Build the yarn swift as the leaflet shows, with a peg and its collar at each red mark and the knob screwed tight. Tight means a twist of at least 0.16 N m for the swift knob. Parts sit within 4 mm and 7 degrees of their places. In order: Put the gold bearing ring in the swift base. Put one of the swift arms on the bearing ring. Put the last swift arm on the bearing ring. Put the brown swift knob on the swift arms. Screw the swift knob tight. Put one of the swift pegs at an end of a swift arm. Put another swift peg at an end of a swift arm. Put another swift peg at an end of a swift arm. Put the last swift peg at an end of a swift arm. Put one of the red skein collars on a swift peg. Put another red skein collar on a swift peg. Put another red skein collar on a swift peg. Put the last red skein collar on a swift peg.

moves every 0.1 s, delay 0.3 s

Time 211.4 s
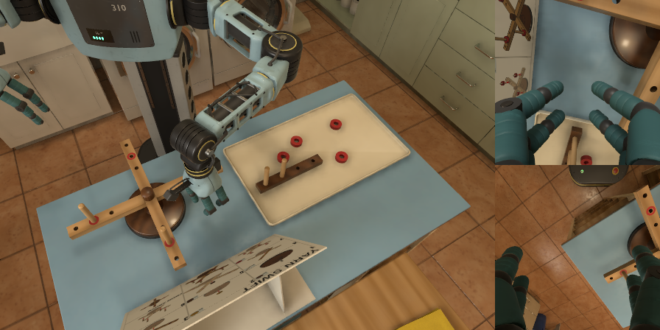C557 R370646383500600501600500492112t519434631i519566631m481566631r481434631e310624416 L481685350501600497433503574028t519522631i519478631m481478631r481522631e524631415

L547502539
L547504539
L547505539
L547505537
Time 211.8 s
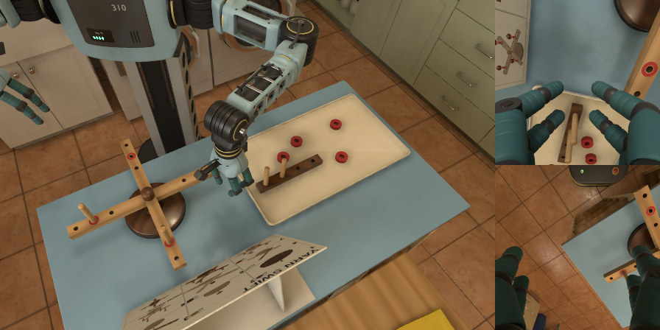C557 R370646383500600501600501492112t519434631i519566631m481566631r481434631e310624416 L496684362499600499433500574028t519522631i519478631m481478631r481522631e534630429

L548506536
L548506534
L547507534
L542508532
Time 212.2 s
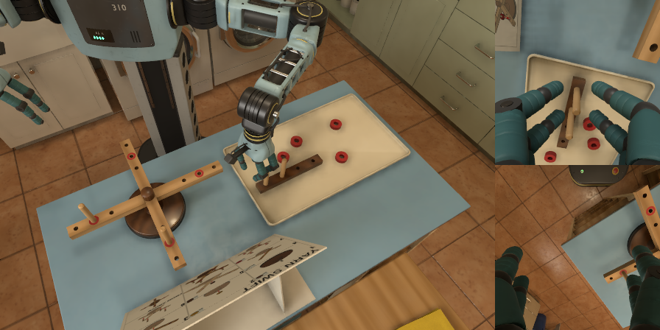C557 R370646383500600501600501492112t519434631i519566631m481566631r481434631e310624416 L509686372499600500433500574028t519522631i519478631m481478631r481522631e539630441

L537510530e503499534
L528514523e502500525
L519518516e501501516
L511521509e500501506
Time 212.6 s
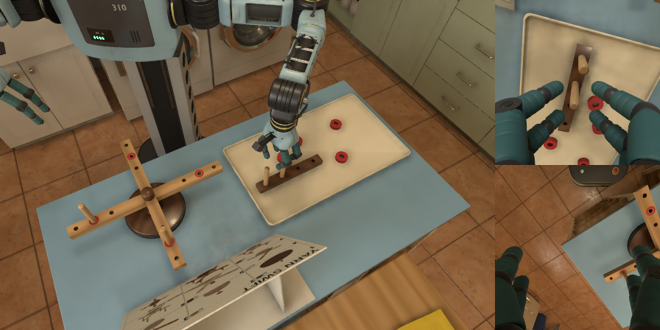C557 R370646383500600501600501492112t519434631i519566631m481566631r481434631e310624416 L524688382499600500433499574028t519522631i519478631m481478631r481522631e541629456

L506524505e500501500
L504525503e500501498
L502525503e500501497
L501524503e500501496
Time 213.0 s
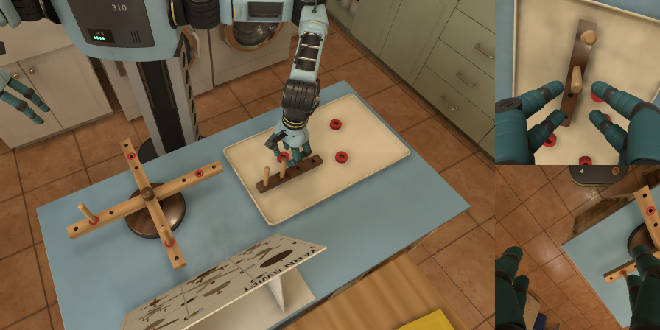C557 R370646383499600501600501492112t519434631i519566631m481566631r481434631e310624416 L530694387499600500433499574028t519522631i519478631m481478631r481522631e542629462

L500522503e501501497
L500517502e500501497
L500512502e500501497
Le500501498
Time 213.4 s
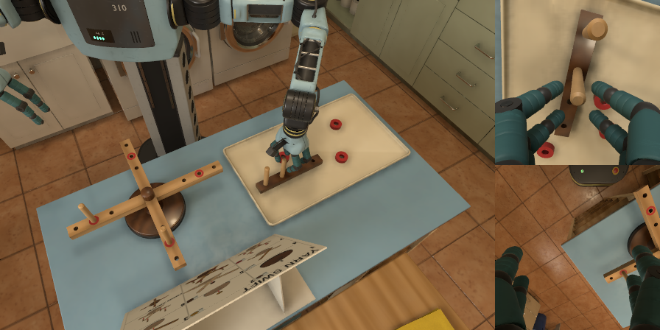C557 R370646383499600501600501492112t519434631i519566631m481566631r481434631e310624416 L531704387499600501433499574028t519522631i519478631m481478631r481522631e542629461

hold
L499500501
hold
hold
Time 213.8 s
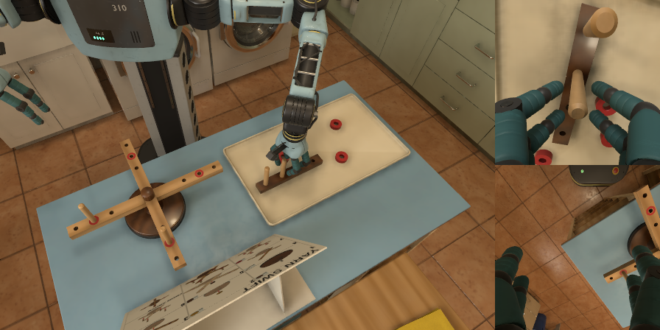C557 R370646383499600501600501492112t519434631i519566631m481566631r481434631e310624416 L532707388499600501433499574028t519522631i519478631m481478631r481522631e542630461

hold
hold
L498499501
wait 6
L499499501t500495500i500505500m500505500r500495500
hold
Lt500495500r500495500
Lt500495500i500505500m500505500r500495500
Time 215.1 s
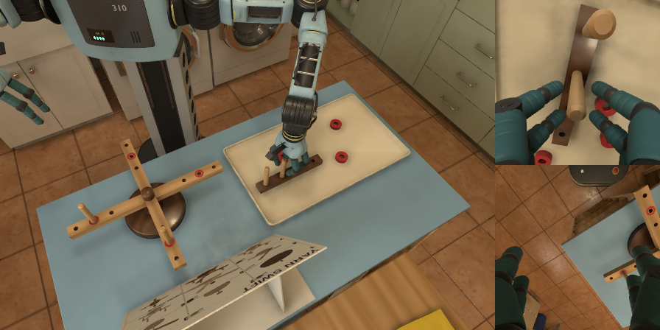C557 R370646383499600501600501492112t519434631i519566631m481566631r481434631e310624416 L531707388499600500433499574027t519521631i519478631m481478631r481521631e542630461

Lt500495500i500505500m500505500r500495500
L499499501t500495500m500505500r500495500
Lt500495500i500505500m500505500r500495500
Lt500499500i500499500m500505500r500495500
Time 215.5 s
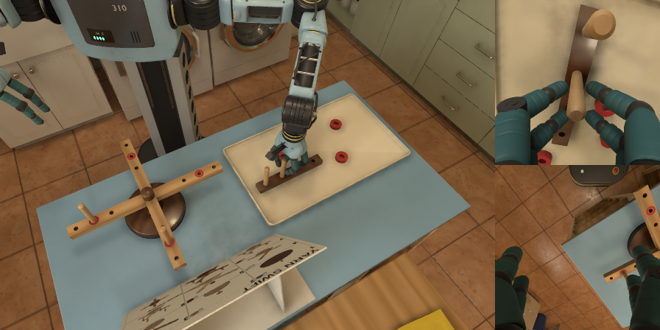C557 R370646383499600501600501492112t519434631i519566631m481566631r481434631e310624416 L531707388499600500433499574016t519516631i519483631m481483631r481516631e542630461

Lt500501500m500505500r500495500
Lm500505500r500495500
Li500501500m500505500r500495500
Lm500505500
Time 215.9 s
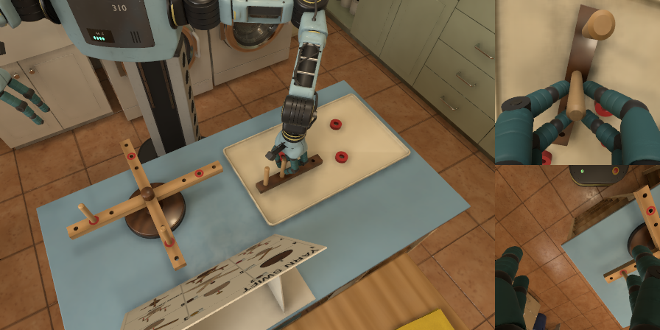C557 R370646383499600501600501492112t519434631i519566631m481566631r481434631e310624416 L531707388499600500433499574012t519513632i519485632m481489631r481510631e542630461

Lt500490496i500513495m500512494r500488494
Lt500482491i500526487m500523485r500476485
Lt500476487i500534479m500531477r500468476
Lt500478488i500533480r500469477
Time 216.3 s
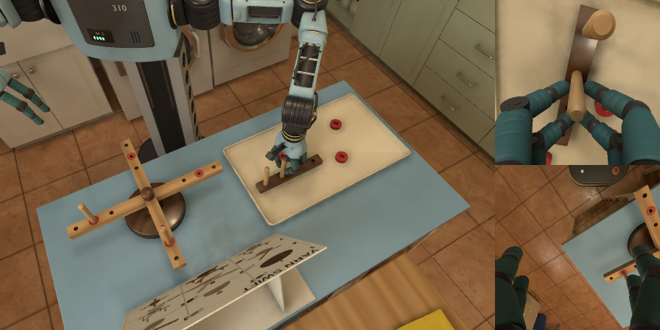C557 R370646383499600501600501492112t519434631i519566631m481566631r481434631e310624416 L531707388499600500433499574011t519513631i519486631m481494631r481506632e542630461

Lt500479489m500529479r500470478
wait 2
L499497501
L499496501
L499492501
L499490501
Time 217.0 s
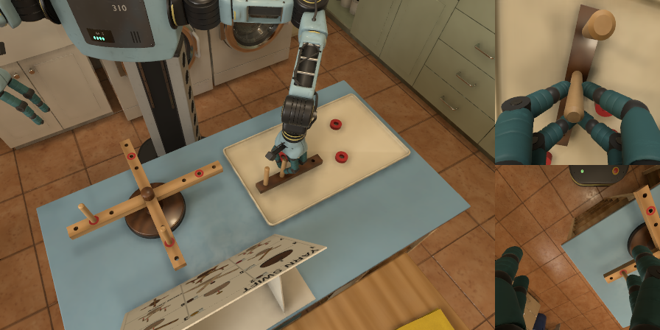C557 R370646383499600501600501492112t519434631i519566631m481566631r481434631e310624416 L531707388499600500433499574007t519510630i519487631m481495630r481505630e542630461

L499487501
L499486501
L499486501
L499487501
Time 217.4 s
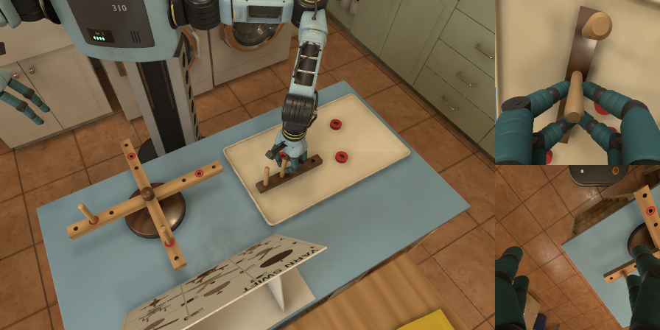C557 R370646383499600501600501492112t519434631i519566631m481566631r481434631e310624416 L531705388499600500433499574007t519510630i519487631m481495630r481505630e542629462

L499490501
L499492501
hold
hold
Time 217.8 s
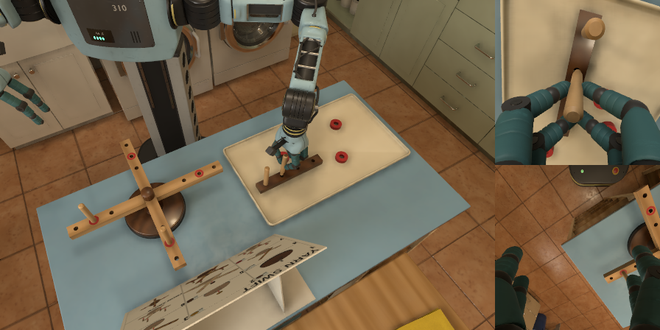C557 R370646383499600501600501492112t519434631i519566631m481566631r481434631e310624416 L531701388499600500433499574007t519510630i519487631m481495630r481505630e542629462

hold
hold
L499496501
L499491502
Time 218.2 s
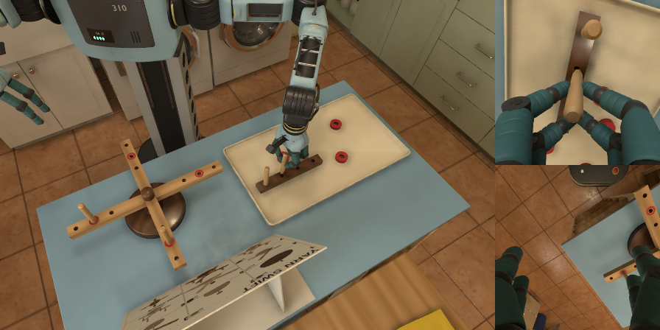C557 R370646383499600501600501492112t519434631i519566631m481566631r481434631e310624416 L531699388499600500433499574007t519510630i519487631m481495630r481505630e542629462

L499484502499500499500
L499477503
L498469502
L497464503499500499500
L493462503
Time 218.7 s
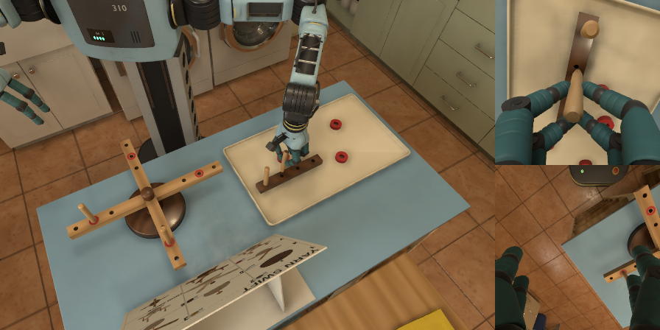C557 R370646383499600501600501492112t519434631i519566631m481566631r481434631e310624416 L531695388500600500433500574007t519510630i519487631m481495630r481505630e542629464

L488463503499500499500
L479467502499500499500t500480490i500533479
L469472502
L458478501
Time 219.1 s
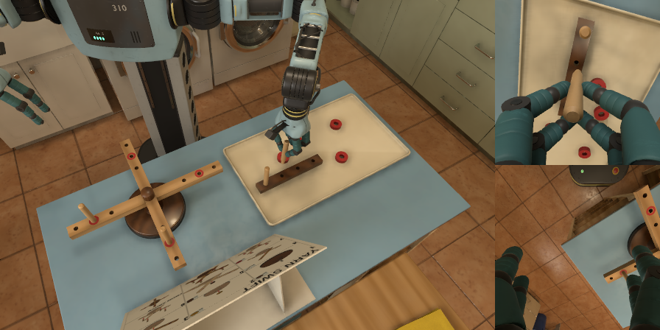C557 R370646383499600501600501492112t519434631i519566631m481566631r481434631e310624416 L529684388501600498433502574007t519510630i519487631m481495630r481505630e541628465

L450484501
L444489502
L442493503
L440496504
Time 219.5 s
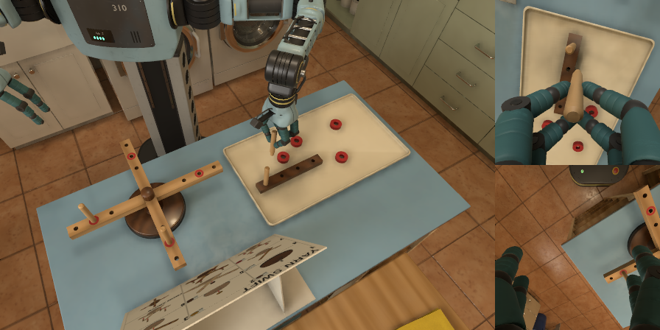C557 R370646383499600501600501492112t519434631i519566631m481566631r481434631e310624416 L518676388502600497433503574007t519510630i519487630m481495630r481505630e542628462

L439499504
L439500504
L439501504e492501458
L439501504
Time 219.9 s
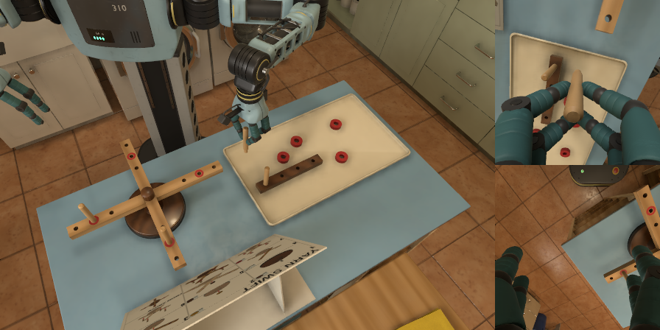C557 R370646383499600501600501492112t519434631i519566631m481566631r481434631e310624416 L500675389502600498433503574007t519510630i519487630m481495630r481505630e541628453

L439501505
Re501500500 L439500505e481498450
L439499505
L439498505
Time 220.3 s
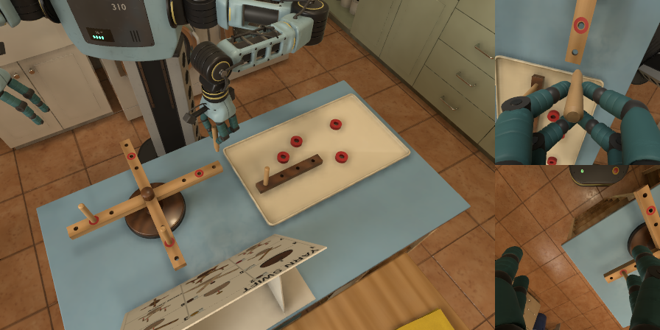C557 R370646383499600501600501492112t519434631i519566631m481566631r481434631e310624416 L480675390502600498433503574007t519510630i519487630m481495630r481505630e538629439

L440499505
L440499504
L440500504e458497452
L440500503e454495455
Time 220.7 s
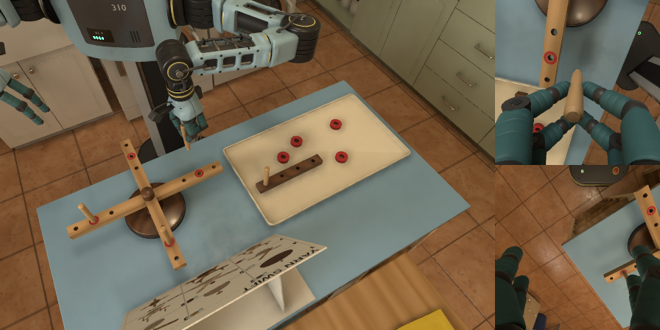C557 R370646383499600501600501492112t519434631i519566631m481566631r481434631e310624416 L463675391502600498433503574007t519510630i519487630m481495630r481505630e532628426

L441501503
L445503503
L450506503
L458509503
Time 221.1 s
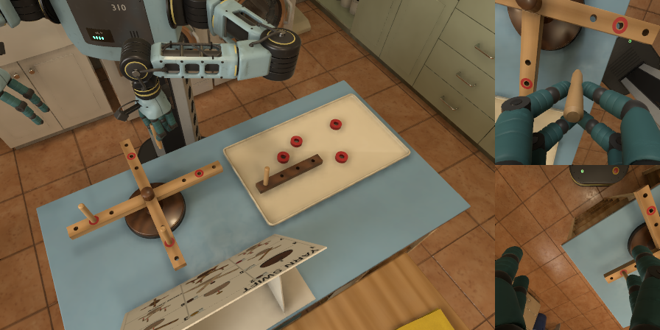C557 R369646383499600501600501492112t519434631i519566631m481566631r481434631e310624416 L444675392502600498433503574007t519510630i519487630m481495630r481505630e519627410

L466512503
L475513503
L484514502
L491513502
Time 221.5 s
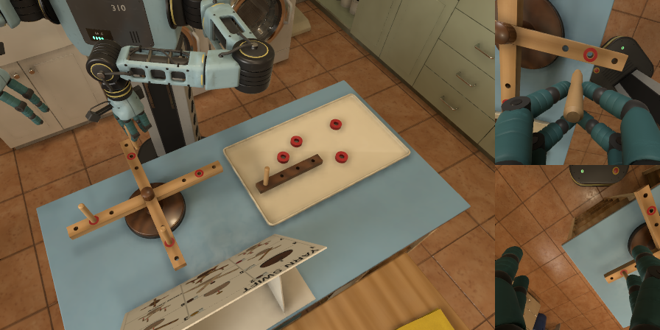C557 R369646383499600501600501492112t519434631i519566631m481566631r481434631e310624416 L429677393502600498433503574007t519510630i519487630m481495630r481505630e505627400

L495513501
L498511501
L500510501
L500507501
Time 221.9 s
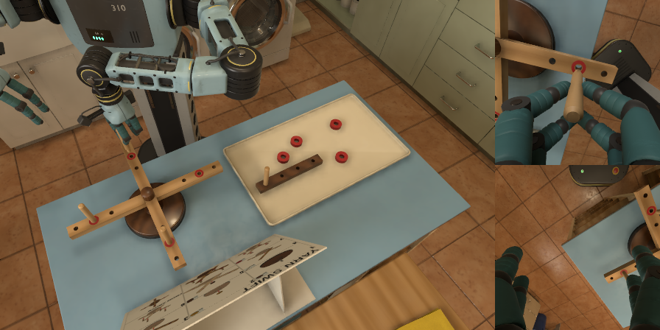C557 R369646383500600501600501492112t519434631i519566631m481566631r481434631e310624416 L423682393502600498433503574007t519510630i519487630m481495630r481505630e498630397

L500505501
hold
hold
hold
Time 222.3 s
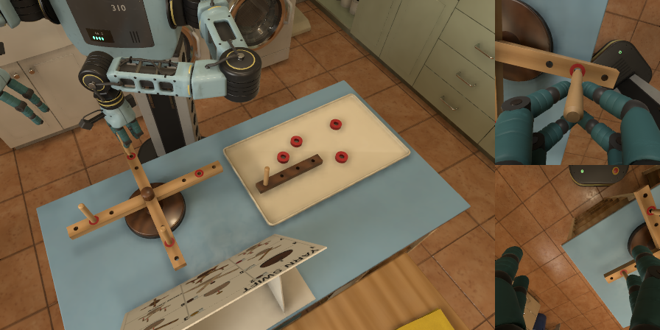C557 R369646383500600501600501492112t519434631i519566631m481566631r481434631e310624416 L423685393502600498433503574007t519510630i519487630m481495630r481505630e498631397

hold
hold
L501499501
L502500501
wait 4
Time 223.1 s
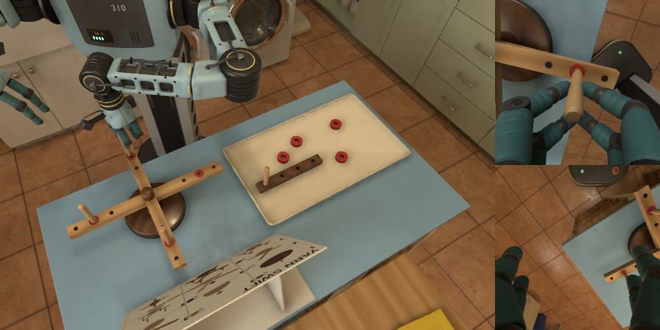C557 R369646383500600501600501492112t519434631i519566631m481566631r481434631e310624416 L423685393501600498433503574007t519510630i519487630m481495630r481505630e498631397

hold
L501500502
L501502502
L501503502
L501504501
L501504501t500481491i500534478
L501504501
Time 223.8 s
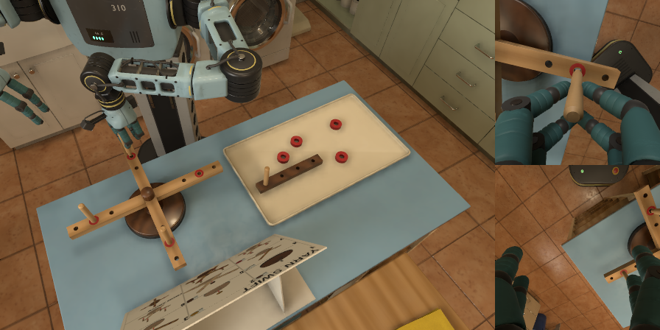C557 R369646383500600501600501492112t519434631i519566631m481566631r481434631e310624416 L423686394501600498433502574007t519510630i519487630m481495630r481505630e499632397

L500504501
L500503501
L501502501
L501501501
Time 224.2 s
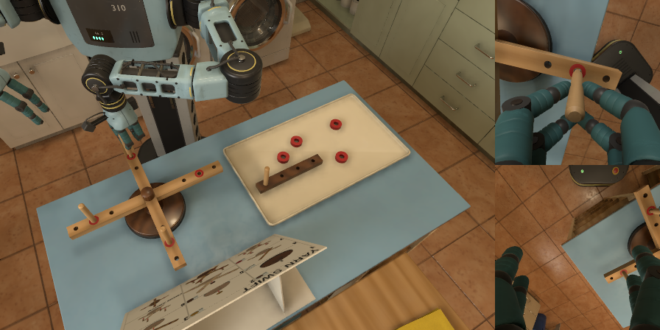C557 R369646383500600501600501492112t519434631i519566631m481566631r481434631e310624416 L423687393501600498433503574007t519511630i519487630m481495630r481505630e499632398

hold
hold
L500500501
L500501501
L500503501
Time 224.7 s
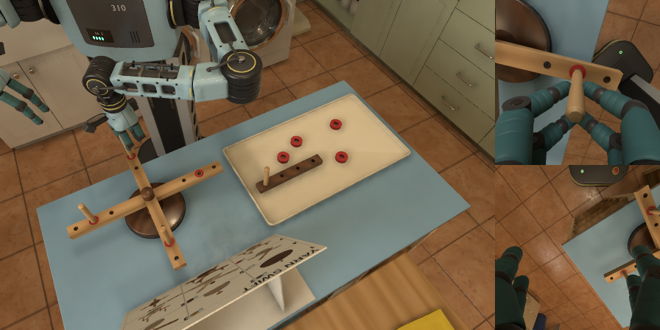C557 R369646383500600501600501492112t519434631i519566631m481566631r481434631e310624416 L423688393501600498433503574007t519511630i519487630m481495630r481505630e499633398

L500505501
L500506501
L500506501
L500506501
L500505501
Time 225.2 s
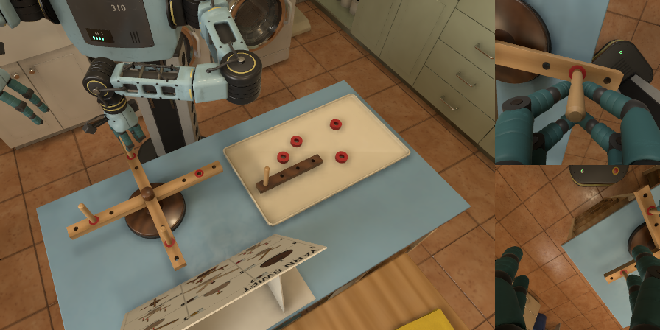C557 R369646383500600501600501492112t519434631i519566631m481566631r481434631e310624416 L423689393502600498433503574007t519511630i519487630m481495630r481505630e499633398

L500504501
L500503501
hold
hold
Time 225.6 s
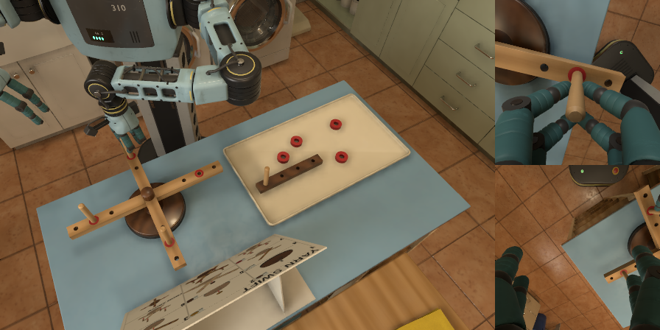C557 R369646383500600501600501492112t519434631i519566631m481566631r481434631e310624416 L423691393501600498433503574007t519511630i519487630m481495630r481505630e499634398

hold
L501499501
L501498501t500485493i500526485m500523485r500476485
Lt500495498i500509496m500508496r500491496
Lt500501500i500499500m500499500r500501500
Lt500503500i500497500m500497500r500503500
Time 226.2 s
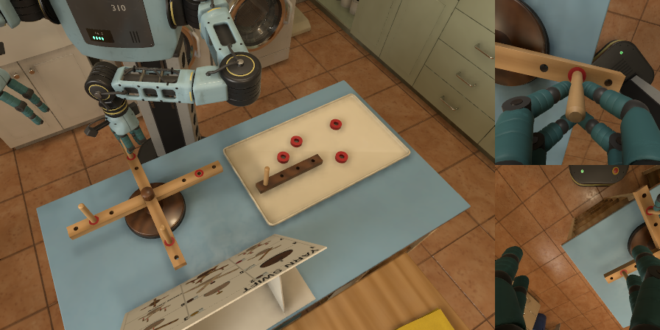C557 R369646383500600501600501492112t519434631i519566631m481566631r481434631e310624416 L423692393501600498433502574007t519511630i519487630m481495630r481505630e498634398

Lt500505500i500495500m500496500r500505500
Lt500512500i500489500m500487500r500514500
Lm500487500r500514500
L500499501t500505500i500496500
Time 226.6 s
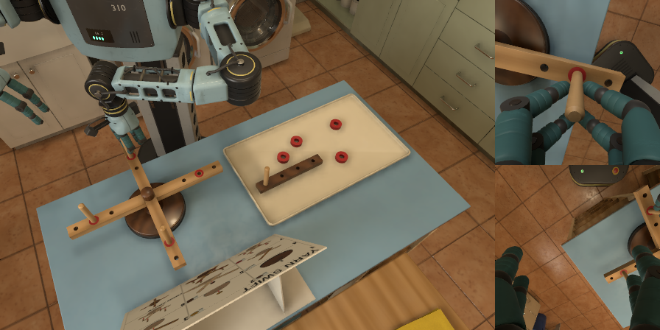C557 R369646383500600501600501492112t519434631i519566631m481566631r481434631e310624416 L423691393501600498433503574012t519513630i519484631m481492631r481507631e499634398

Lm500494500r500506500
hold
hold
hold
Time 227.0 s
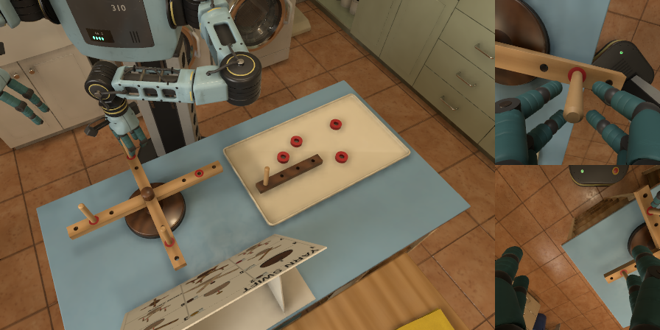C557 R369646383500600501600501492112t519434631i519566631m481566631r481434631e310624416 L423691393501600498433503574031t519523631i519476631m481480631r481520631e499634398

L503499503
L506497505
L511495509
L515493512
L520492515
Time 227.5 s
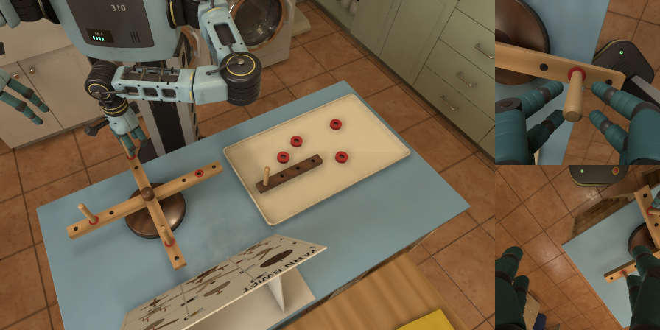C557 R369646383500600501600501492112t519434631i519566631m481566631r481434631e310624416 L423691394501600498433503574028t519522630i519477631m481478631r481522631e499634398

L525491515e524493512
L533491510e533492518
L541492504
L549494497501500500500
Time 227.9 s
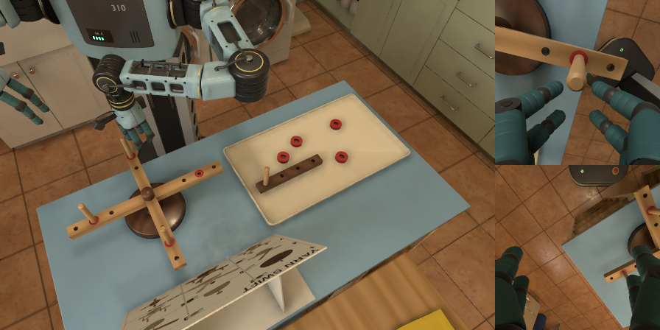C557 R369646383500600501600500492112t519434631i519566631m481566631r481434631e310624416 L429689398501600498433503574028t519522630i519477631m481478631r481522631e505633400

L555495492
L559495488501500500500
L561494487501500500500
L562494487501500500500
